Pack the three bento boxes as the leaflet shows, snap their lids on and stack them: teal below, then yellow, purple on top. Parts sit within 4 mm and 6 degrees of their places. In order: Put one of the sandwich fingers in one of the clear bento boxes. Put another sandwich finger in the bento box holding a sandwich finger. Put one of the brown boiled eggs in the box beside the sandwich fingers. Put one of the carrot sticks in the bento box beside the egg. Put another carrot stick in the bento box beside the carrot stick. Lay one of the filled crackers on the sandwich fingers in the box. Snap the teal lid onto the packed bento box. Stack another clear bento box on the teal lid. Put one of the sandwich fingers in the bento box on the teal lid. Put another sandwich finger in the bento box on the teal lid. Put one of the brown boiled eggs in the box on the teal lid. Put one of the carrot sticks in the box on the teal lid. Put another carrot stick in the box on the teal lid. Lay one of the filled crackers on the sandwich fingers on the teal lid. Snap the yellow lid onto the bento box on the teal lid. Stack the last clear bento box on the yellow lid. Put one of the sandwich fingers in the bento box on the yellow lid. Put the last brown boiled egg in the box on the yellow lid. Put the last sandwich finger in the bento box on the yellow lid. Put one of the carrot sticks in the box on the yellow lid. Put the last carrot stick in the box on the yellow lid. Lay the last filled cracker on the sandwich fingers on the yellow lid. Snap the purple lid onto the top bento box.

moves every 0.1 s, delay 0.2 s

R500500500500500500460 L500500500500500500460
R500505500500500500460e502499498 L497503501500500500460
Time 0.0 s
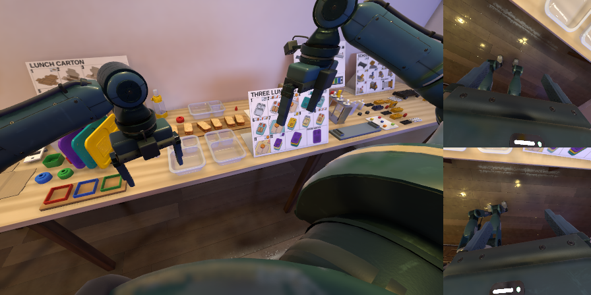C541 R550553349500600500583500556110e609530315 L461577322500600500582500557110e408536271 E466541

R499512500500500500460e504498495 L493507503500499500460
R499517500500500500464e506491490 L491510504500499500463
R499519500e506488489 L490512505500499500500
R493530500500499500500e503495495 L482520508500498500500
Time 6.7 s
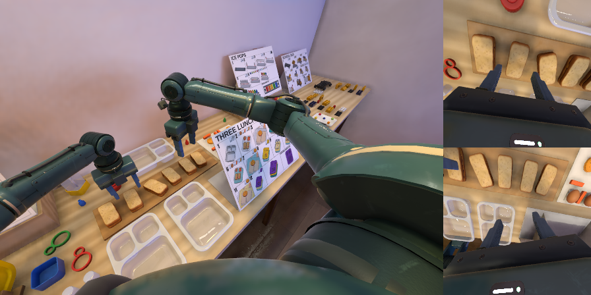C541 R471594363500600500541500591062e543552346 L418623339500600500574500567063e406557266 E466541

hold
L499512499
L498524499500501500500
L499525499
L500519500
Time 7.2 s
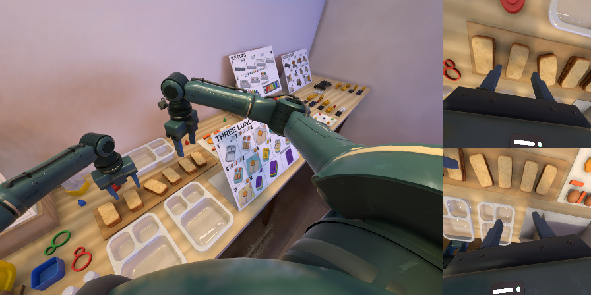C541 R471594363500600500541500591062e543552346 L418627339500600500574500567063e407559266 E466541

L500513500
L500507500500500500480
hold
hold
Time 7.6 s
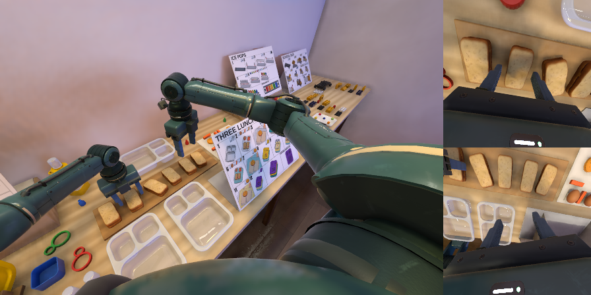C541 R471594363500600500541500591062e543552346 L417634339500600500574500567062e409562266 E466541

hold
L500497500
L500483500
L502468499500500500495e488483498
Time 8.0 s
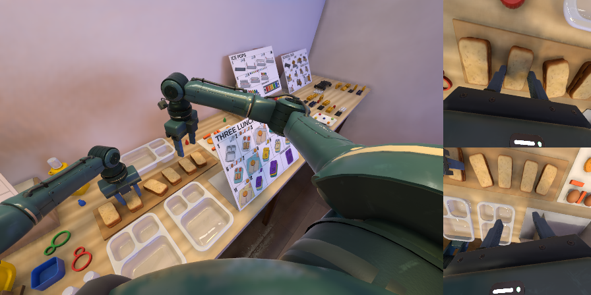C541 R471594363500600500541500591062e543552346 L418635339500600500574500567046e409562266 E466541

L515456494e485478498
L532453488500499500500e486480496
L547467481e491489496
L558485476499499499500e500499501
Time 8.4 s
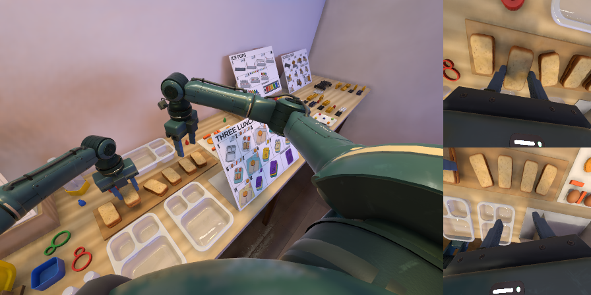C541 R471594363500600500541500591062e543552346 L422619337500600501574500567046e403554264 E466541

L564496475499498499500e508503506
L566499475e514506509
L565500474499499500500e519507512
L564501474499499500500
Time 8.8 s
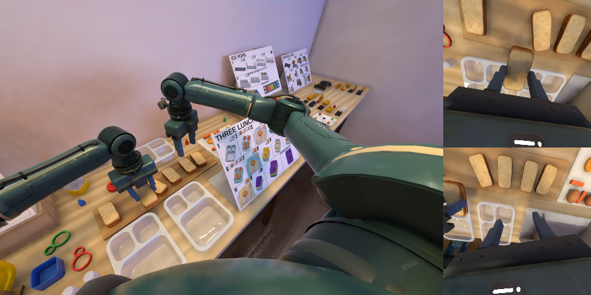C541 R471594363500600500541500591062e543552346 L447613327500600501573499569046e405555266 E466541

L562506475
L558511477500499499500
L540518484
L520521491500499500500
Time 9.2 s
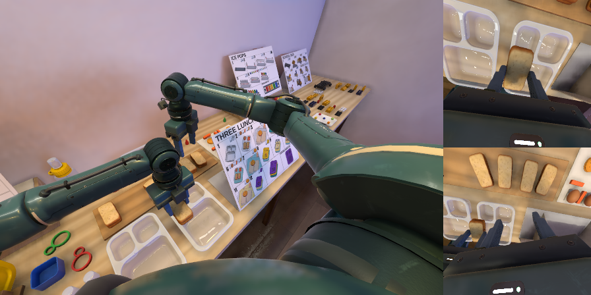C541 R471594363500600500541500591062e543552346 L475615316500600500572500570046e417559272 E466541

L507515496
L502507499
hold
hold
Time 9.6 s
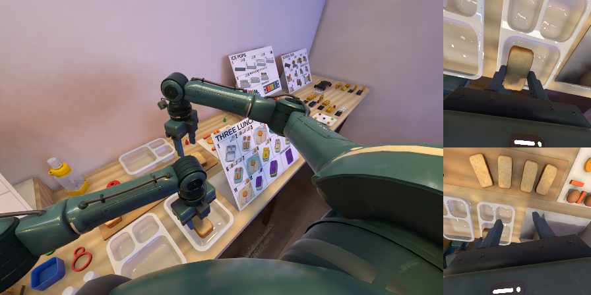C541 R471594363500600500541500591062e543552346 L484622312500600500571500571046e421563272 E466541

hold
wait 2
L499509502
L499518503
L500523502500501499500
